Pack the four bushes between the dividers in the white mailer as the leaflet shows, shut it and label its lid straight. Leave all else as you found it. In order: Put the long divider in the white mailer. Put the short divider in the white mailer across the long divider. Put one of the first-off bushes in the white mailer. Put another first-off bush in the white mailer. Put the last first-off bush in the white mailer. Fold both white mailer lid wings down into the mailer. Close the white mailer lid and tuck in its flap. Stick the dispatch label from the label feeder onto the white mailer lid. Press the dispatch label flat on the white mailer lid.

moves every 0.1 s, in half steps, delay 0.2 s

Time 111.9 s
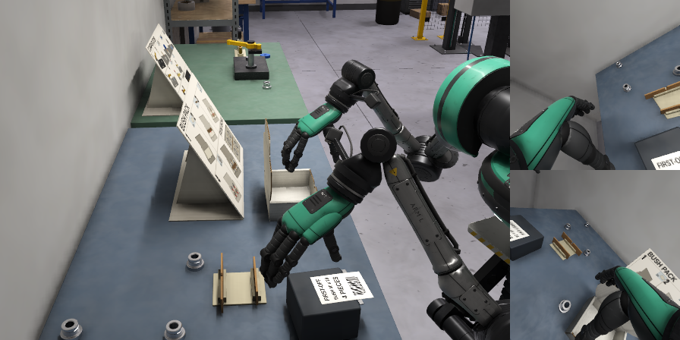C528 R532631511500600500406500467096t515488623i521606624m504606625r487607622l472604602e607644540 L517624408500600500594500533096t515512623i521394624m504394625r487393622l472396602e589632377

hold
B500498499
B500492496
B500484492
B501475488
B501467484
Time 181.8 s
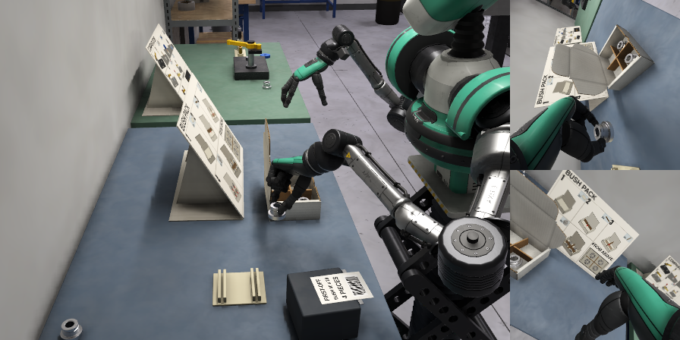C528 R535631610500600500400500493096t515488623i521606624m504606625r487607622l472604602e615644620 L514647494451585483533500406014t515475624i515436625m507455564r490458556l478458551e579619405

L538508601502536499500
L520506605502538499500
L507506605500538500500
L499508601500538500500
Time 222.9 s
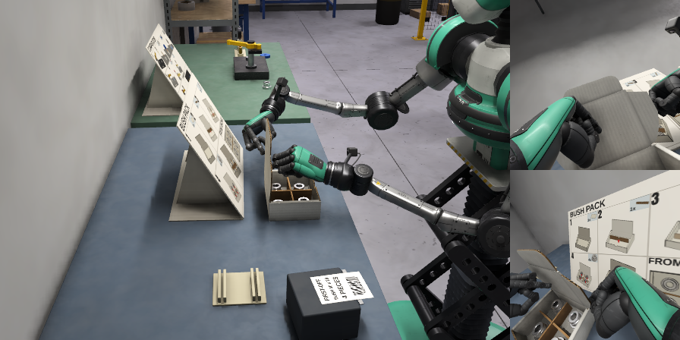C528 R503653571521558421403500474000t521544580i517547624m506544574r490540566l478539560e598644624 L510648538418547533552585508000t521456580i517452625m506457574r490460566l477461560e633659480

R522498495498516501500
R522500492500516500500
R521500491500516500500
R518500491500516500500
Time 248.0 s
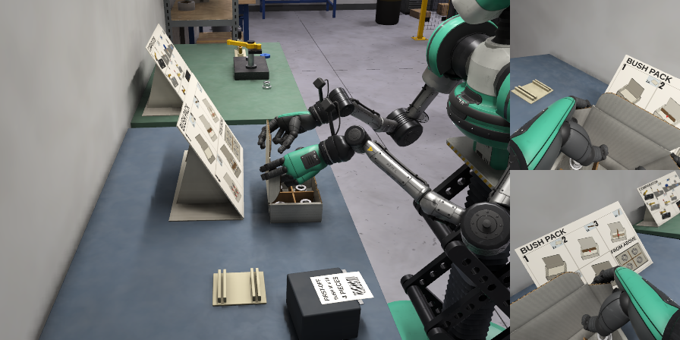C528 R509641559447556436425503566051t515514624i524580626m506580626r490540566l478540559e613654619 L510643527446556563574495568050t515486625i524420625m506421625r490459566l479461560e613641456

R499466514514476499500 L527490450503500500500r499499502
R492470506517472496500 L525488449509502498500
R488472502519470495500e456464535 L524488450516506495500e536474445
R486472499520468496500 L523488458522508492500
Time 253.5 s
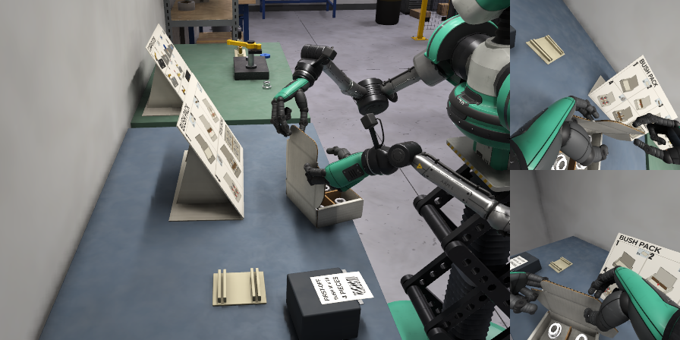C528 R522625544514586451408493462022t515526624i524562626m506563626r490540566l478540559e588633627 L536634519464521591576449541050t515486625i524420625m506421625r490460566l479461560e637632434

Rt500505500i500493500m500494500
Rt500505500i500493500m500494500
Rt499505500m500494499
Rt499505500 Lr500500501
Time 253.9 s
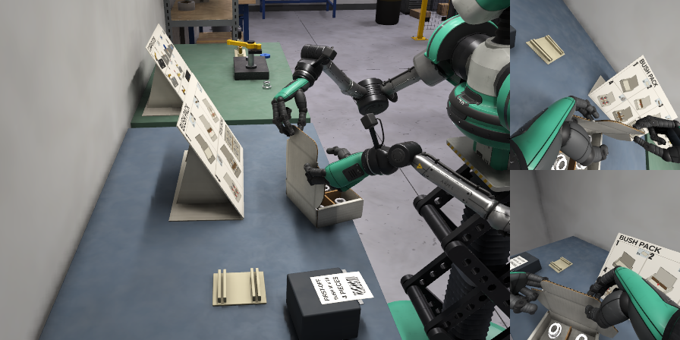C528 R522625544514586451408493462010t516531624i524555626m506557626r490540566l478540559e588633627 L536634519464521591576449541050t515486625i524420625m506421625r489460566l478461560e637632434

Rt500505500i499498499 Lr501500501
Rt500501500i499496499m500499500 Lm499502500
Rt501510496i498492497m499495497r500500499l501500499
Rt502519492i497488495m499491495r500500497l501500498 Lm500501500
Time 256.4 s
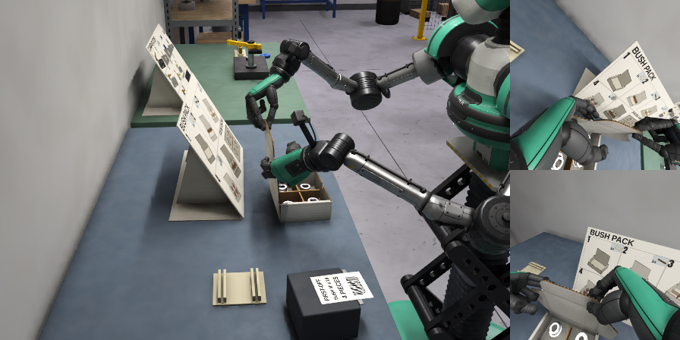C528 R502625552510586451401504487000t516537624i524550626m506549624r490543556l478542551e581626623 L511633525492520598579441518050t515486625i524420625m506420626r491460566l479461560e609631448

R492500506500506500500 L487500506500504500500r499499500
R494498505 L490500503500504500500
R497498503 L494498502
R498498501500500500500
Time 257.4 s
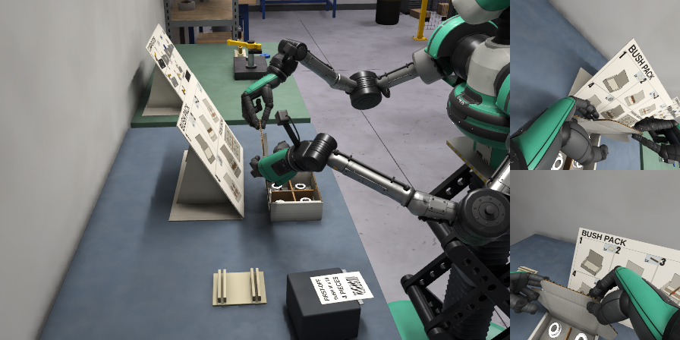C528 R500625554506586450400503493000t515537624i524550626m506549624r490543556l478542551e581626623 L506633526497520598579441514050t515486625i524420625m506420625r490459566l479461560e605631451

L505496491t500516500i500484500m500482499
L507496487t501516500i500483500m500482500
L507498487t501516498i500485499m500485500e507494487
L506498488
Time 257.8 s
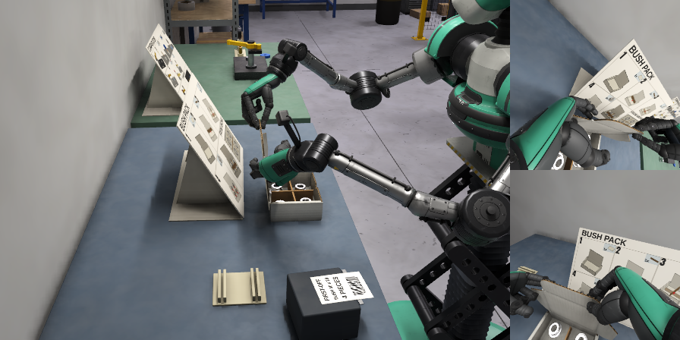C528 R500625554506586450400503493000t515537624i524550626m506549624r490543556l478542551e581626623 L507633525497520598579441514078t515499625i524406625m506405625r490460566l479461560e606631450

L506498488
L504498486
L508496478
L511494466
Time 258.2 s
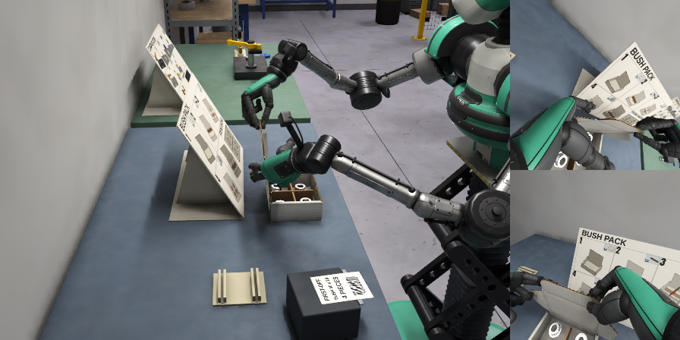C528 R500625554506586450400503493000t515537624i524550626m506549624r490543556l478542551e581626623 L508632522497520598579441514096t515512623i524394624m507394626r490460566l479461560e607630448

L513496456
L512496452498498501500
L513496449500496503500
L520496448501492504500
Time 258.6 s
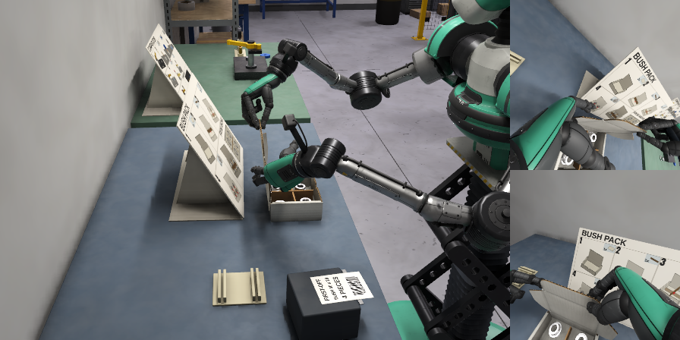C528 R500625554506586450400503493000t515537624i524550626m506549624r490543556l478542551e581626623 L510632515497520598579441514096t516512623i524394624m507393626r490460566l479461560e611629444

Rt497524489 L530498455501484507500
L540500467498476510500
L548504489497472513500
L552506510499474511500
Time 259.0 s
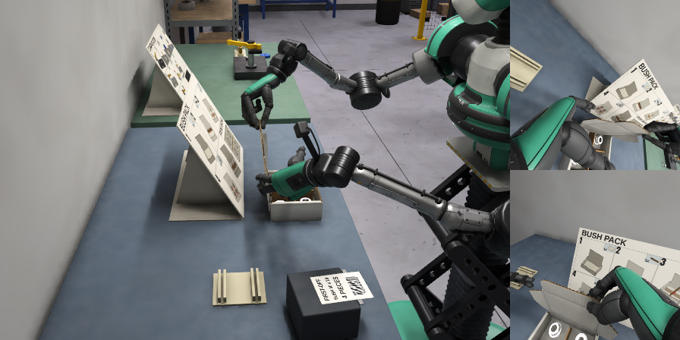C528 R500625554507586450400503493000t515537624i524550626m506549624r490543556l478542551e581626623 L513631506490520597580443520096t516512623i524394624m507393626r490460566l479461560e618629439

L551508528500478510500
R501498502 L548508534499482508500
L540508534501486507500
L530504527499488506500e521516506
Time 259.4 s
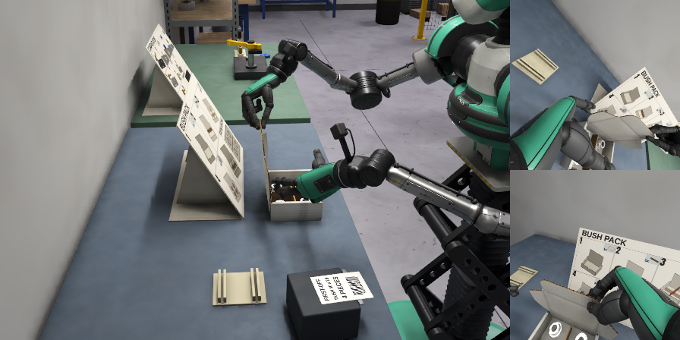C528 R500625554506586450400503493000t515537624i524550626m506550624r490543556l478542551e581626623 L523633506470520593579450536096t516512623i524394624m507393626r490460566l479461560e631628432

L517500517501492504500
L506498508
hold
hold
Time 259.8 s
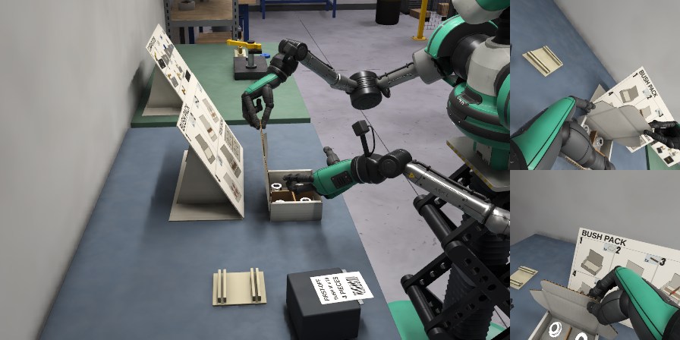C528 R500625554506586450400503493000t515537624i524550626m506550624r490543556l478542551e581626623 L529634512461519590578454543096t516512623i524394624m507393626r490460566l479461560e636632433

hold
R506496501500500510500
R508498501499500521500
R510500502497500531500
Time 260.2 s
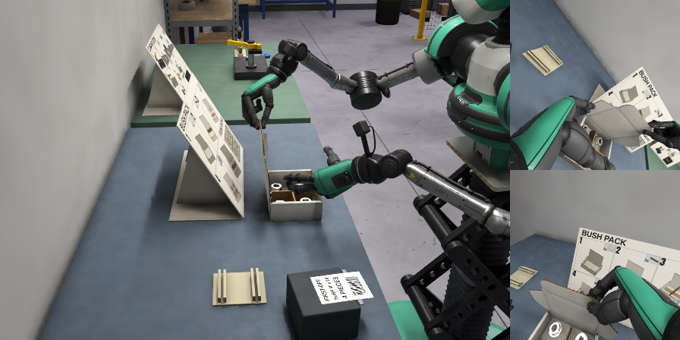C528 R500625554504587450400501493000t515537624i524550626m506549624r490543556l478542551e582627623 L529634512461518590578454543096t516512623i524394624m507393626r490460566l479461560e636631433

R510500502498500535500
R511500501497500538500
R513502500497500538500e541528531
R514502501498498535500t496524490
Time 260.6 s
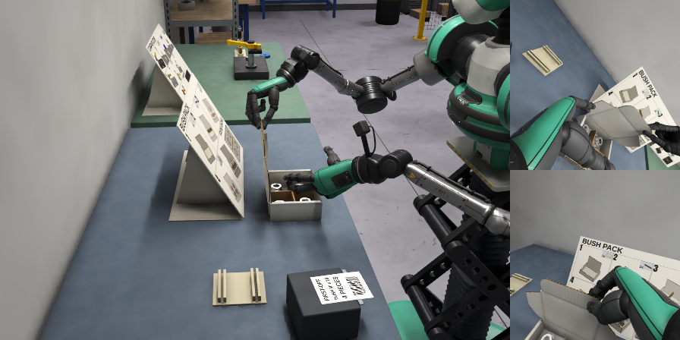C528 R501625554484585449403477493000t515538624i524551626m506549624r490543556l478542551e589633629 L529634512461518590578454543096t516512623i524394624m507393626r490460566l479461560e636631433

R514504501496498534500
R514506501496500534500
R514508501498500535500
R514510501498500535500
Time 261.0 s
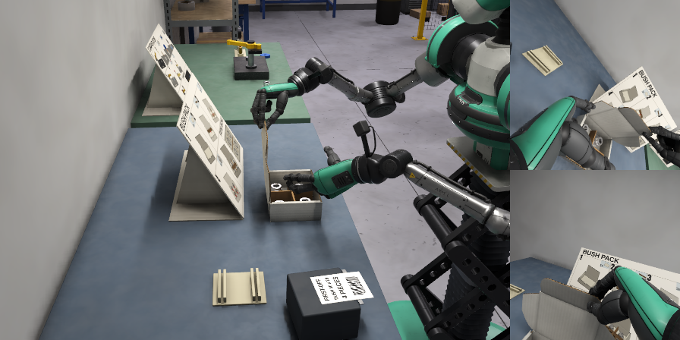C528 R503625554466578448410457494000t515538624i524552626m506549624r490543556l478542551e595637633 L529633512461518590578454543096t516512623i524394624m507393626r490460566l479461560e636631433

R513512500498500535500
R511512501498500535500t495523490i496485494m500493497
R510514500499500534500
R508514501498500532500
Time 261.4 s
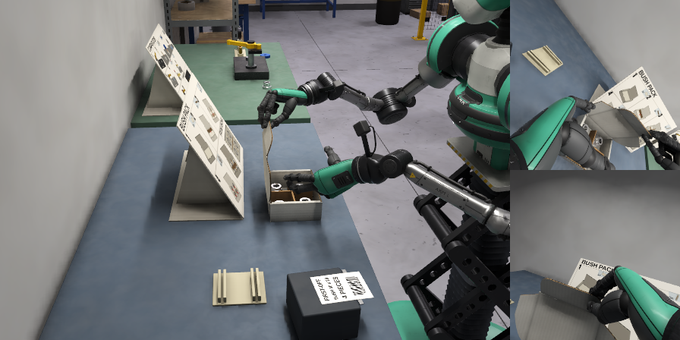C528 R505626555448566446424436495000t515538624i524552626m506549624r490543556l478542551e605644635 L529633512461518590578454543096t516512623i524394624m507393626r490460566l479461560e636631433

R508516501498500532500
R508518501498500532500
R507520499500500531500
R506522501500500531500
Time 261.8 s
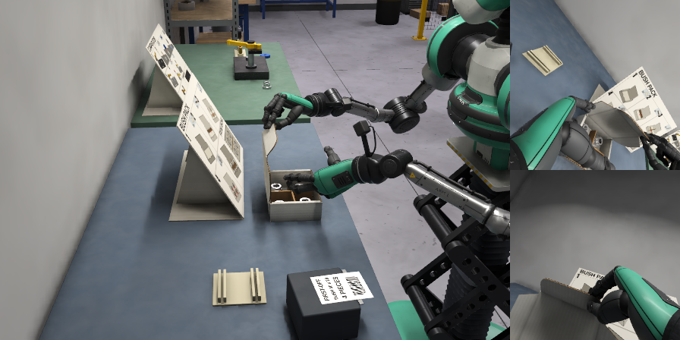C528 R508627555432550445443418496000t515538624i525552626m507550625r490543556l478542551e617652631 L529633512461518590578454543096t516512623i524394624m507393626r490460566l479461560e636631433

R504522499500500531500
R504522499497500531500
R503522500497500531500
R500524500498500532500t496522490m498492495
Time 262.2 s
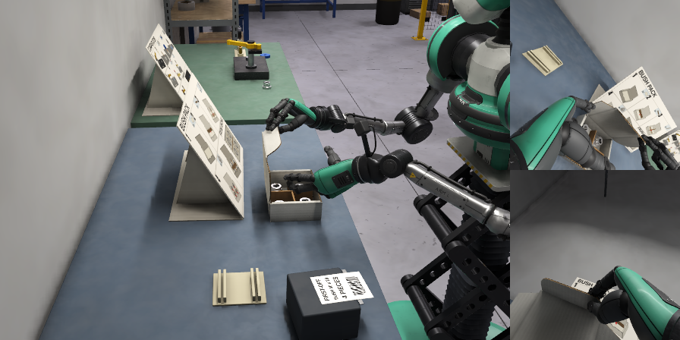C528 R509629555424535445461408496000t515539624i525552626m507550625r490543556l478542551e623656625 L529633512461518590578454543096t516512623i524394624m507393626r490460566l479461560e636631433

R499526498498502532500
R497526500498502530500
R497524500500500528500
R496522501500500526500m499490495
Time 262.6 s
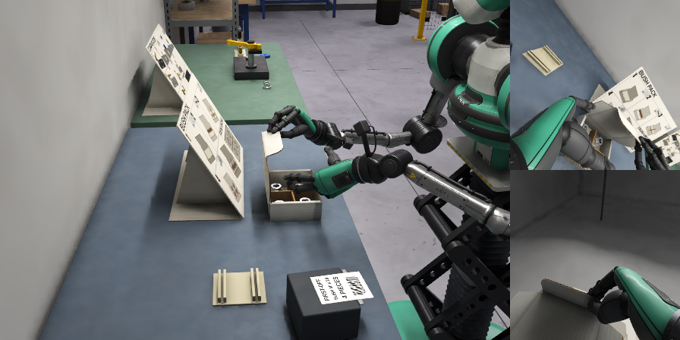C528 R510631555418515445483401498000t514539624i525551626m506551625r490543556l478542551e628660615 L529633512461518590578454543096t516512623i524394624m507393626r490460566l479461560e636631433

R496520501499500521500
R494516499499500514500
R494514499499500508500
Rt499521491m501489494
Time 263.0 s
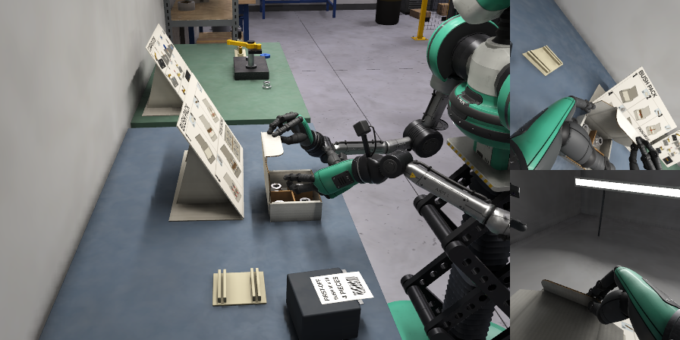C528 R510633555417499444501400499000t513539624i525551626m504551625r490543556l478542551e627661609 L529633512461518590578454543096t516512623i524394624m507393626r490460566l479461560e636631433

hold
hold
Lt508501500i498496498m497509501r500503499l501502499
Li499496498
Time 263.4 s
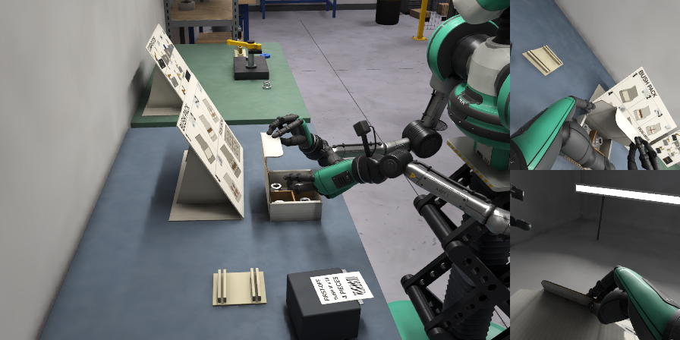C528 R510634554417496444505400500000t513538624i525550626m502551625r490543556l478542551e626660608 L529633512461518590578454543096t516512623i524394624m507393626r490460566l479461560e636631433

Lt508500500i500496498m497509501r500503499l501502499
Ri495486494m503488494 Lt507500500i501496498m498509500r500503499l501502500
Lt506500500i501495498m500509500r500503500
Lt505500500i501494497m501509500l501501501
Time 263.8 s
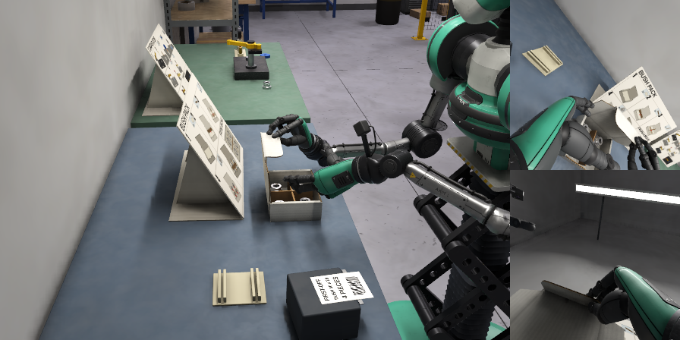C528 R510634554417496444505400500000t513538624i525550626m503551625r490543556l478542551e626660608 L529633512461518590578454543096t525513623i523390622m503405627r490464565l479463559e636631433

Rt500523489m501490494 Lt508500499i501494497m501509499r501502501l501501502
Lt509501498i501495497m501509499r501502502
Lt508501499i501494497m500509499r500501501l501501502
Lt503500499i501494496m500509498l501501502
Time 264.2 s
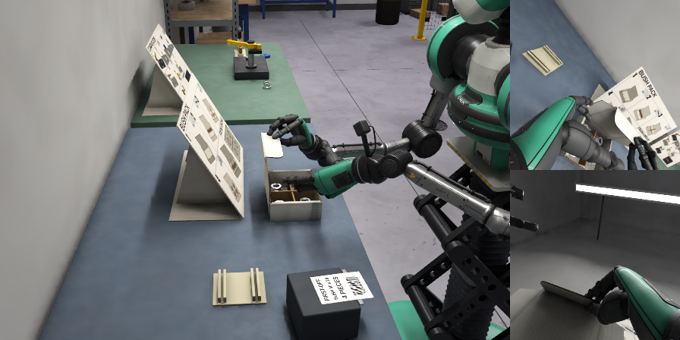C528 R510634555417497444504400500000t513537624i527549625m505550624r490543556l478542551e626660608 L529633512461518590578454543096t535514622i524383619m504417626r491467567l480465560e636631433

Lt502500500i500495497m500508498
Rt501524490i493487494m501491495 Lt505499499i500496497m501508498
Rt500518493i494489495m500493496 Li500494496m501508498
R496504501t500506498i498497499m500498499 Lt506500499m500508497
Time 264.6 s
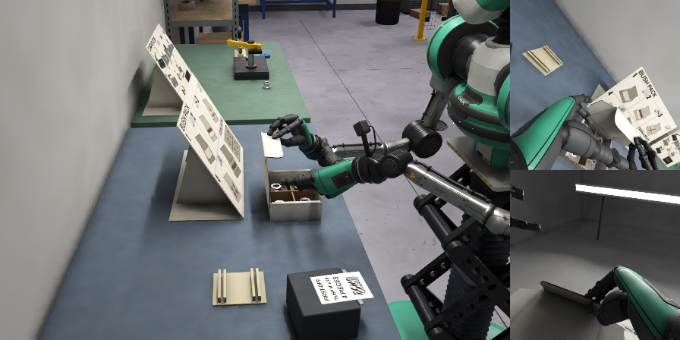C528 R510634555417497444504400500000t513537624i527548625m506550624r490543556l478542551e626660608 L529633512461518590578454543096t540514621i525376615m504427624r491467567l480466562e636631433

R496502501t499500500i500501500m498500500 Lt502501500i501494496m500508497
R497498503t499499500m500501500 Lt502501500i501495497m500508497
R500498503t499498500i500502501m499502500e500498513 Lt507500498m500507496
R500500503499500496500t499498499i501503501m499503500 Lt509500497i500497497m500507496
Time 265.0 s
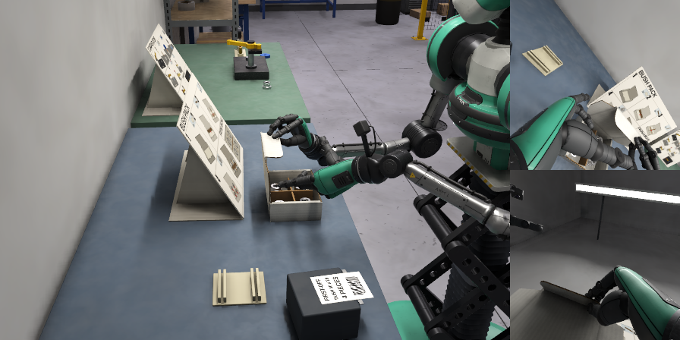C528 R510633555417497444504400499000t514535624i526549625m505551625r490543556l478542551e626660608 L529633512461518590578454543096t545514620i526368609m504438620r491467567l480466562e636631433

R501500502498500494500t500495499i501507500m499507500r500499501l500499501 Lt509500497i500497497m500507496
R503500503495500491500t501490500i500516498m501512500r500499502l500500503 Lt507500498m500507496
R508500507494500489500t502486501i497524497m501516501r500498506l500499504 Lm500507495
R514500514489498483500t501483501i493532496m502519501r500499504l501497504 Lt506499498m500506495
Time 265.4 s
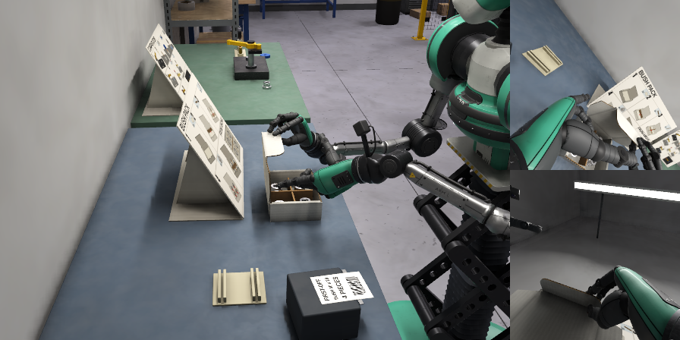C528 R510633555417498444502400501010t513531623i528556627m504556625r490542557l478542551e626660610 L529633512461518590578454543091t554514617i525369610m504446616r491467567l480466562e636631433

R521496519484496477500t501482500i493529494m501519500r501497504l501498505 Lt507499497m501506495
R520494522482496471500t500482500i497516500m501518500r501498503 Lt506499498m501506495
R518494519480496469500t500482500i501507503m500517500r500499503 Lt505499498m500506495
R514496517480496469500t500482500i503507504m500517500l500500502 Lt504499499m499505495
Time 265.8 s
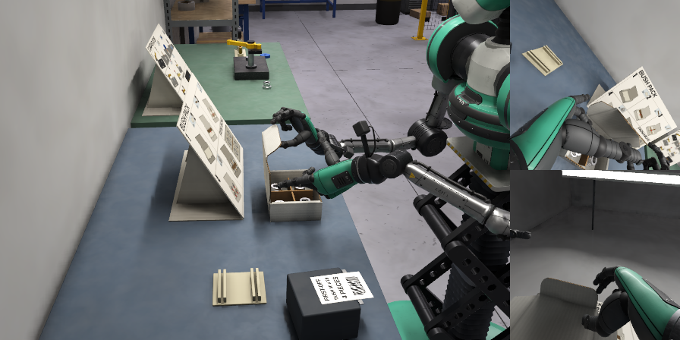C528 R514633559419506442485402511064t515509624i521593621m506582625r490539563l479539558e633661613 L529633512461518590578454543086t563513614i525369610m505455608r491467567l480466562e636631433

R511498514480496469500t501485499i502507502m500518500 L500500500t506499497m500505494
R510498512482496471500i501507500m500513499r500501501 Lt506499497m500505494
R510496512482496471500i500504499r500501501 Lt506499497m500505494
R510498512482496471500t500499500i500504499r500501501 Lm501504494
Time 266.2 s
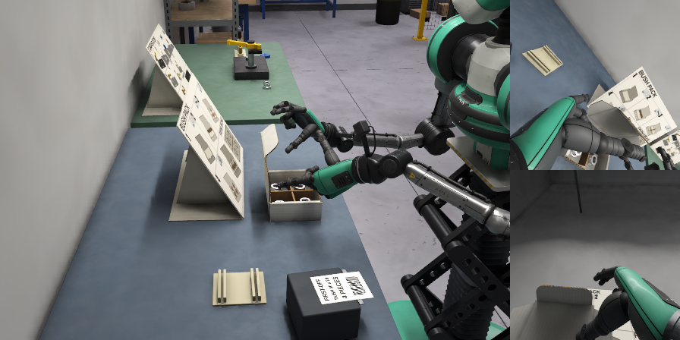C528 R517633562423515438464410523096t515489623i524602625m506604626r490539565l478539560e639661615 L529633512461518590578454543081t570512611i525369610m505461601r491467567l480466562e636631433

R507498512480496469500m500501500 Lt504500497m501504494
R507500512480496469500i500501500r500500501 Lt506499496m501504494
R507498512480496469500 Lt505499497m500504494
R506500511480496469500 Lt502500499m500503494
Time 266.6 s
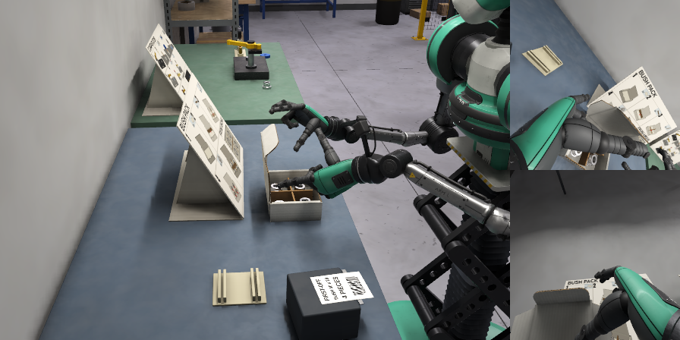C528 R519632564429522433445423533096t515488623i524606624m506606625r490540566l478539560e642661617 L529633512461518590578454543078t576511607i525369610m506467594r491467567l480466562e636631433

R506498511480494469500 Lt502500499m500502494
R506498511480494469500 Lt503499498
R506498511480496469500 Lt506498496m500500496
R506500511480496469500 Lt506498496m500500497
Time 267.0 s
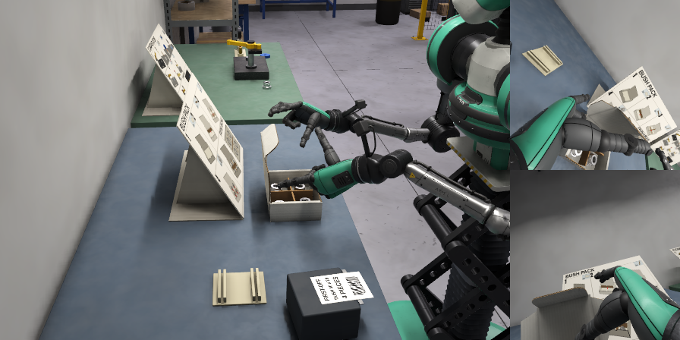C528 R520633566437527427429443541096t515488623i524606624m506606625r490540566l478539560e643660619 L529633512461518590578454543076t580510605i525369610m506470586r491467567l480466562e636631433

R505500509482496468500 Lt503499498m500500497
R504500512483496470500 Lt503499498m500499497
R504500512482496471500e489496519 Lt504499497
R506500511480494469500 Lm500499497
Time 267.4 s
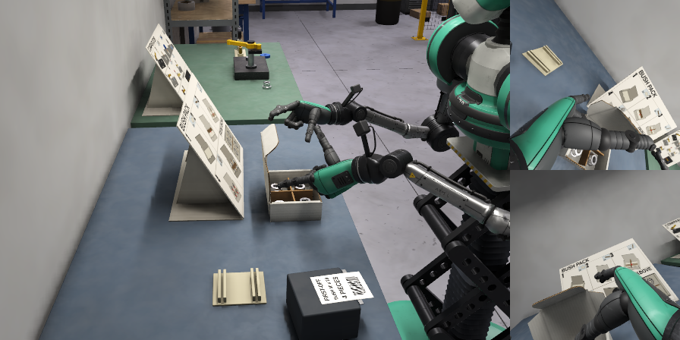C528 R522633568445530422417466545096t515488623i524606624m506606625r490540566l478539560e642660619 L529633512461518590578454543074t585509601i525369610m506470582r491467567l480466562e636631433

R504500512480494469500 Lt505499496
R504500512480496469500 Lt505498495m500499497
R504500512482496468500 Lt506498495
R506500511482496468500 Lt504498496m500499498
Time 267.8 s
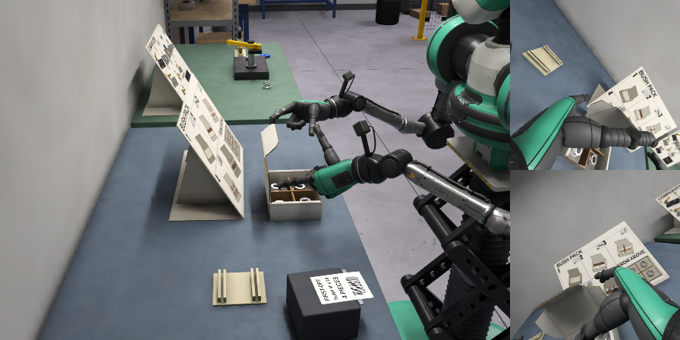C528 R523633570454529416411491545096t515488623i524606624m506606625r490540566l478539560e640659623 L529633512461518590578454543073t591507596i525369610m506468579r491467567l480466562e636632433

R505500509480494469500 Lt502499499m500499498
R505500509480494469500 Lt504498497m500499498
R503502510480496469500 Lt503499497m500499498
R504502512480496469500 Lt505498494m500499498
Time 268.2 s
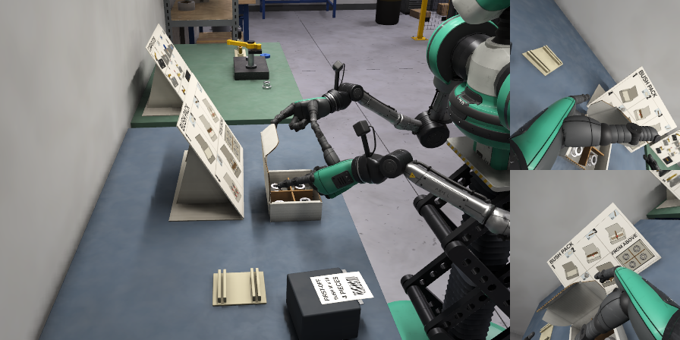C528 R524633571463526411410514542096t515488623i524606624m506606625r490540566l478539560e637659623 L529633512461518590578454543072t595505593i525369610m506467577r491467567l480466562e636632433

R504502512482494471500 Lt505498494m500499498
R505502509484494474500 Lt503499497m500499498
R502500506488496479500 Lm500499498
R503500503493498488500 Lt502499498
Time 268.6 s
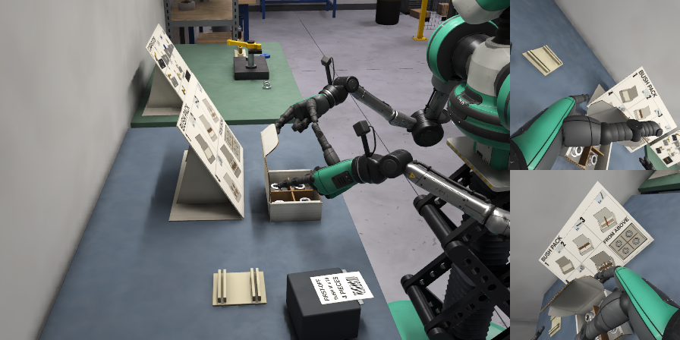C528 R526633574471520406415540534096t515488623i524606624m506606625r490540566l478539560e633658625 L529633512461518590578454543070t602502586i525369610m506466574r491467567l480466562e636632433

Lt504498495m500499499
Lt505497494
Lt505497494
Ri498506497m498493500 Lt504498495
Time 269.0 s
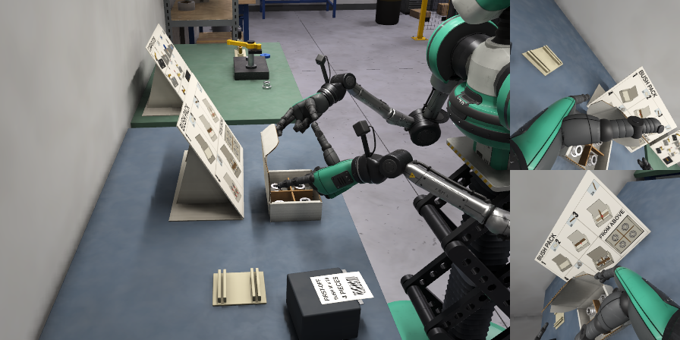C528 R526633574473518405417546532096t515488623i524606624m506606625r490540566l478539560e632658625 L529634512461518590578454543069t605501583i525369610m506465572r491467567l480466562e636632433

Ri499505498m498489501 Lt504497493
Ri500505498m498489501 Lt504497493
Ri501505498m498493502 Lt504497494
Ri501504498m499489500 Lt501499498
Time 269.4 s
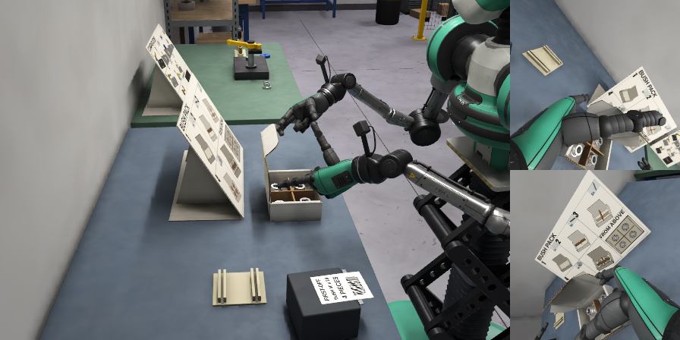C528 R526633574473518405417546532096t515488623i523610623m504597626r490540566l478539560e632658625 L529634512461518590578454543065t611497573i525369610m506464572r491467567l480466562e636632433

Ri501504498m501489500 Lt501499498
Ri501504498m501489499 Lt502498495
Rm501489499 Lt502499497
Ri500504498m500489498 Lt502498496
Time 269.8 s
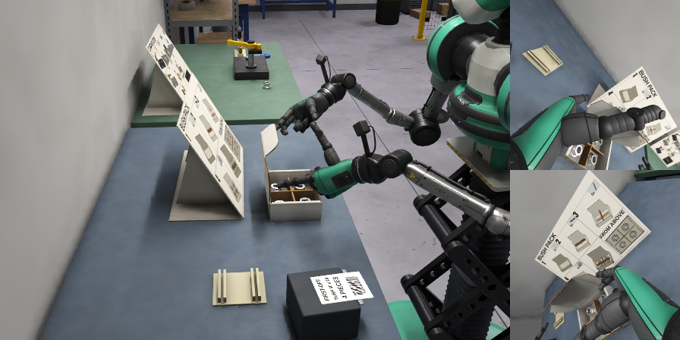C528 R526633574473518405417546532095t515488623i524612621m504584626r490540566l478539560e632658625 L529634512461518590578454543063t613495569i525369609m506464572r491467568l480466562e636632433

Ri500504498m500490498 Lt503497495l501500500
Ri500504498m500490497 Lt503497494
Ri501504498m500490497 Lt502498495
Ri501504497m500490496 Lt503497493
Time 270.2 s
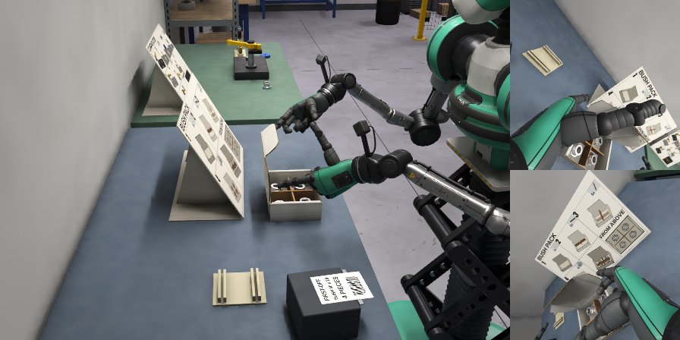C528 R526633574473518405417546532091t515488623i524617619m504571623r490540566l478539560e632658625 L529634512461518590578454543060t617492563i525369609m506464572r491467568l480466562e636632433

R499500498502502499500i500504498m501490496 L500500500t503497493
R495502494503504500500i500504497m501491495 L494502505498496501500t502497494
R490504488504508502500m500491495 L488506510496492501500t502496493
R485508481505512503500i500504498m500491495 L479508515493488503500t502496492
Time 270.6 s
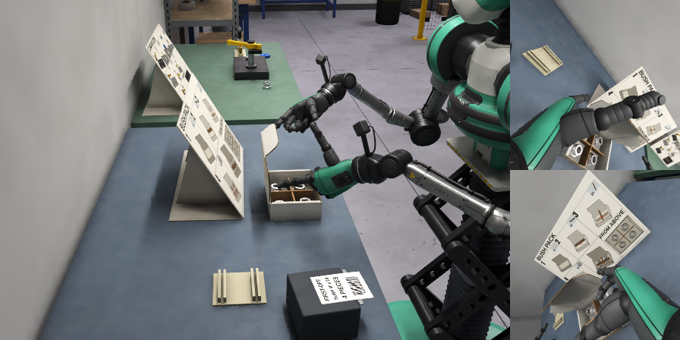C528 R526633574473519406418546533086t515488623i524619618m505559619r490540566l478539560e631658625 L529634512461518590578454543057t620489556i525368609m506464572r491467568l480466562e636632433

R481508477508516507500m500492494 L473510517491486505500
R480510472508516507500i500504497m500492494 L471512521491484505500t502497494
R480508472508516507500i501504497m500492494 L472512523491484505500t501497494
R480508472508516507500i501504497m501493493e494504479 L473508524492484506500t501497494
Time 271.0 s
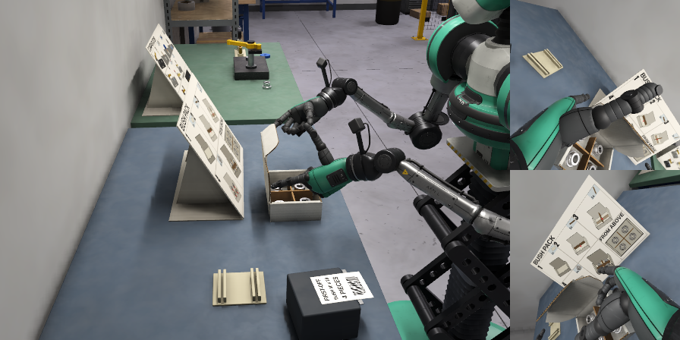C528 R521635569462522410420541544082t515488623i524623616m504547611r490540566l478539560e631659619 L523636515452522585574459553052t622484547i525368609m506464572r491467567l480466562e632640441

R480508472508516507500i501506496m501493493e489500493 L473506524492484506500t501498497
R483506475507514505500i500506496m500494493 L478504520493486503500
R486504480504510505500i500505496m500494493 L484504518494490502500
R491504482503506503500i500504497m500494493e491500489 L489504514497494503500
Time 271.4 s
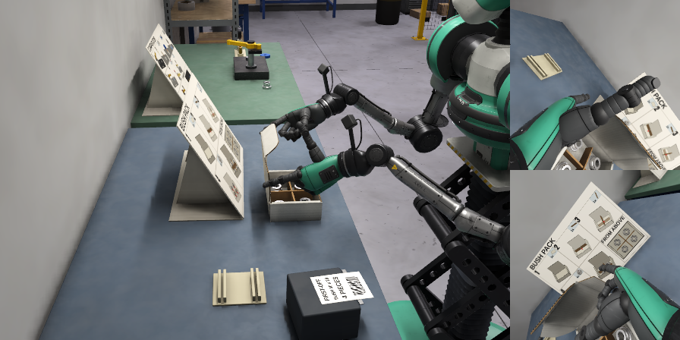C528 R517637564452525416423535554081t515488623i525630611m506538602r490540566l478539560e629660616 L517638520443525578570465563049t623481541i525368609m506464572r491467567l480466562e627646451

R493504482i501504497m500495492e488496502 L491504515498496501500
R496502485m500495492e488496507 L493502516
R497502487500502500500i501504497m500496493e491496508 L493500516
R501502492i500503496m500498494
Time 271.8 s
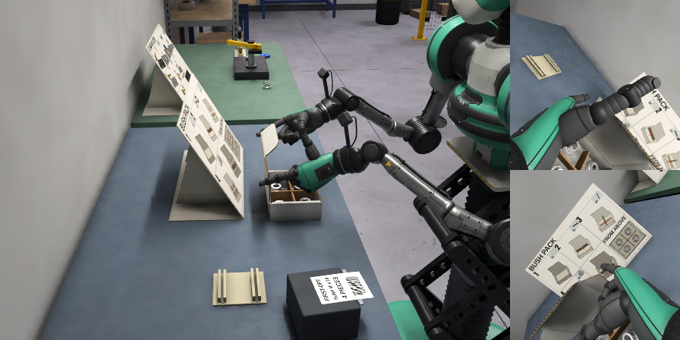C528 R515638561449526418424533557080t515488623i526634608m505532594r490540566l478539560e627660615 L515638522440526576568466565050t623481541i525368609m506464572r491467567l480466562e625648455

Ri500503497 L498498504
R502498499i500504497m500501497
Rm500501497
Ri500503496m500501497
